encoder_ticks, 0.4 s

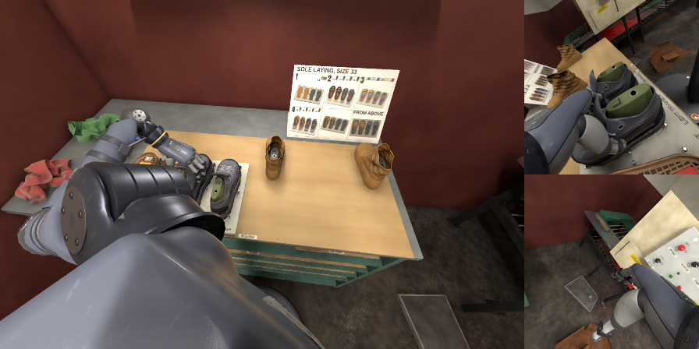R joints 69 91 -44 127 73 -91 57, 422 -421 364, 0 0 -100, 91 -42 0, 96, tips 15 -12 123, 21 106 124, 4 106 125, -13 107 122, -28 104 102. L joints -44 40 59 104 97 -100 -72, 198 502 110, -12 -10 -99, -60 80 -1, 63, tips 16 -11 125, 21 -87 126, 4 -90 125, -13 -92 122, -28 -88 109. Torso joints 798. Base. Head 45 53. Camera 103 53 641, 42 42 -80, 70 -71 0
2838,3086,1543,3489,2881,1015,2702,96,15,-12,123,21,106,124,4,106,125,-13,107,122,-28,104,102,1547,2505,2714,3233,3150,913,1230,63,16,-11,125,21,-87,126,4,-90,125,-13,-92,122,-28,-88,109,798,0,0,2048,2557,2656

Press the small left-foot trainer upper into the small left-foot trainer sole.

2838,3088,1542,3489,2882,1017,2701,96,15,-12,123,21,106,124,4,106,125,-13,107,122,-28,104,102,1555,2495,2696,3224,3138,927,1212,49,17,-41,119,21,-71,125,4,-79,124,-12,-87,122,-28,-87,110,799,0,0,2048,2556,2656
